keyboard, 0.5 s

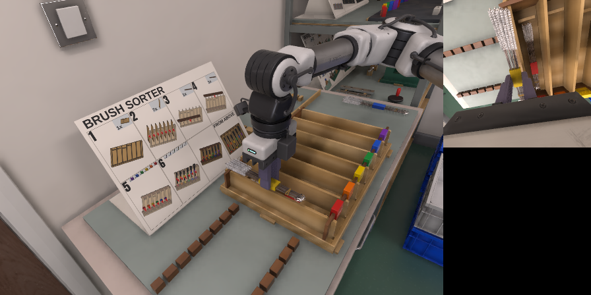R 62 369 393, 0 100 0, 67 0 74, 20. Base. Camera 1308, -6 58 81, 99 10 0

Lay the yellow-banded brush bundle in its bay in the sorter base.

> d78 w58 q1 x20
